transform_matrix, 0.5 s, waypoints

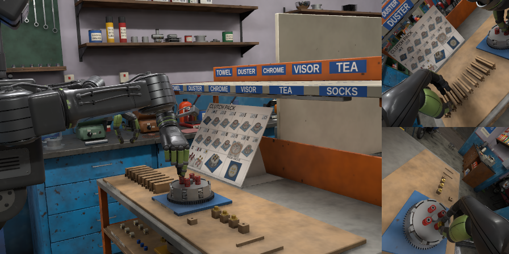R 499 -31 108, 0 0 -100, -15 -99 0, 0, tips 14 35 124, 16 56 125, 7 45 63, -10 43 56, -22 42 50. L 448 284 171, -2 -1 -100, -97 25 2, 21, tips 15 -29 125, 24 -65 126, 6 -64 125, -10 -41 66, -21 -39 59. Base. Camera -30 -1052 398, 48 87 -14, 87 -49 -5
right matrix: 0.989 -0.146 0.003 0.499 -0.146 -0.989 -0.003 -0.031 0.003 0.002 -1.000 0.108; gripper: 0.000; thumb: 0.014 0.035 0.124; index: 0.016 0.056 0.125; middle: 0.007 0.045 0.063; ring: -0.010 0.043 0.056; little: -0.022 0.042 0.050
left matrix: -0.252 -0.968 -0.020 0.448 -0.968 0.252 -0.011 0.284 0.016 0.017 -1.000 0.171; gripper: 0.021; thumb: 0.015 -0.029 0.125; index: 0.024 -0.065 0.126; middle: 0.006 -0.064 0.125; ring: -0.010 -0.041 0.066; little: -0.021 -0.039 0.059
base: 0.000 0.000 0.000

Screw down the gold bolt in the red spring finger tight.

right matrix: 0.631 0.776 0.002 0.501 0.776 -0.631 -0.002 -0.033 0.000 0.003 -1.000 0.108; gripper: 0.007; thumb: 0.013 0.031 0.125; index: 0.016 0.060 0.125; little: -0.021 0.041 0.051
left matrix: -0.252 -0.968 -0.020 0.448 -0.968 0.252 -0.010 0.283 0.015 0.017 -1.000 0.172; index: 0.024 -0.064 0.126
